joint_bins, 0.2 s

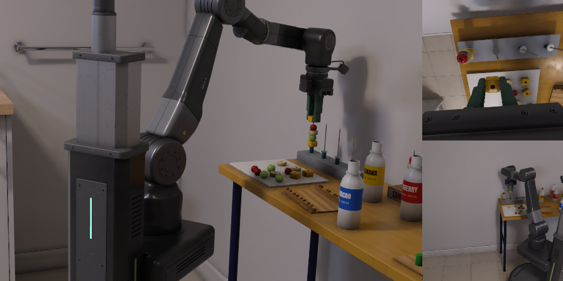R joints 20 35 63 0 82 19, 560 -251 975, 0 0 -100, -63 -77 0, 24. Torso joints 337. Base. Camera -1405 -837 1352, 88 41 -22, 43 -90 4

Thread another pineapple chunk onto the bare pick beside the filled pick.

133 139 111 128 135 124 44 128 128 128 128
